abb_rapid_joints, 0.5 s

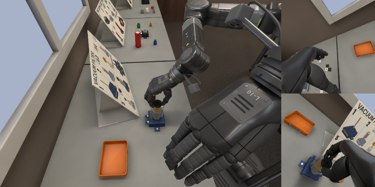R joints 85 54 -92 110 48 -80 85, 509 -270 981, 1 1 -100, 91 -42 0, 25, tips 15 27 124, 24 66 125, 5 67 125, -10 42 56, -22 42 51. L joints 82 -7 -35 69 20 -109 37, 583 -15 1200, 0 0 -100, -100 0 0, 96, tips 15 12 123, 21 -106 124, 4 -106 125, -13 -107 122, -28 -104 102. Torso joints 343. Camera 716 47 1457, -26 -62 -74, -91 42 -3
T_ROB_R: MoveAbsJ [85.2,54.4,-91.7,109.9,47.7,-80.0,85.4], vmax, fine, tool0;
T_ROB_R: g_MoveTo 24.8;
T_ROB_R: Set_thumb [14.9,26.7,123.6];
T_ROB_R: Set_index [23.7,66.2,125.3];
T_ROB_R: Set_middle [5.2,66.8,124.6];
T_ROB_R: Set_ring [-9.7,42.1,56.2];
T_ROB_R: Set_little [-21.9,41.7,51.2];
T_ROB_L: MoveAbsJ [81.7,-6.7,-34.9,69.3,20.2,-108.9,37.3], vmax, fine, tool0;
T_ROB_L: g_MoveTo 96.0;
T_ROB_L: Set_thumb [15.0,12.0,123.1];
T_ROB_L: Set_index [21.1,-105.6,124.2];
T_ROB_L: Set_middle [4.0,-106.2,125.3];
T_ROB_L: Set_ring [-12.6,-106.9,121.5];
T_ROB_L: Set_little [-28.1,-104.4,102.2];
Set_torso [342.8];

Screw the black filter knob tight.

T_ROB_R: MoveAbsJ [85.0,47.8,-91.2,105.7,48.8,-94.3,103.2], vmax, fine, tool0;
T_ROB_R: g_MoveTo 9.9;
T_ROB_R: Set_thumb [18.7,53.3,113.9];
T_ROB_R: Set_index [21.8,51.5,120.9];
T_ROB_R: Set_middle [5.2,54.4,119.8];
T_ROB_R: Set_ring [-9.8,42.3,56.0];
T_ROB_R: Set_little [-21.6,41.7,51.1];
T_ROB_L: MoveAbsJ [81.8,-6.8,-34.9,69.2,20.2,-108.9,37.3], vmax, fine, tool0;
